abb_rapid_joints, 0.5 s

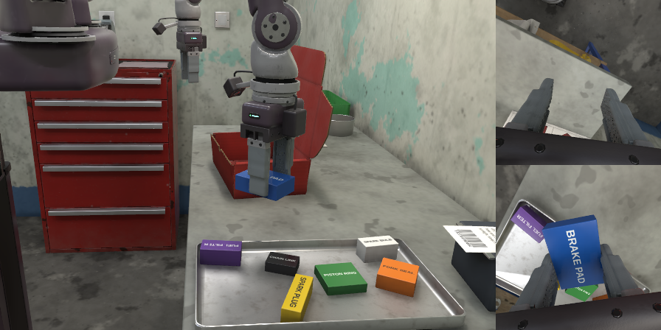R joints 25 34 27 105 -2 13 28, 372 -332 118, 0 -1 -100, 77 64 -1, 51. L joints 30 35 1 129 0 14 -22, 337 348 181, 1 1 -100, -14 99 0, 60. Torso joints 878. Base. Camera 176 -943 358, 24 92 -32, 97 -24 3
T_ROB_R: MoveAbsJ [24.5,34.5,27.1,105.2,-2.1,13.0,27.7], vmax, fine, tool0;
T_ROB_R: g_MoveTo 51.2;
T_ROB_L: MoveAbsJ [30.0,35.4,0.7,129.5,0.3,13.5,-22.0], vmax, fine, tool0;
T_ROB_L: g_MoveTo 60.1;
Set_torso [878.0];
Set_base [0.0,0.0,0.0];

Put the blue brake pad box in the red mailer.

T_ROB_R: MoveAbsJ [5.5,38.0,24.8,99.4,0.4,17.6,27.2], vmax, fine, tool0;
T_ROB_R: g_MoveTo 41.2;
T_ROB_L: MoveAbsJ [30.1,35.3,0.8,129.5,0.6,13.5,-22.4], vmax, fine, tool0;
Set_base [0.2,0.1,0.0];
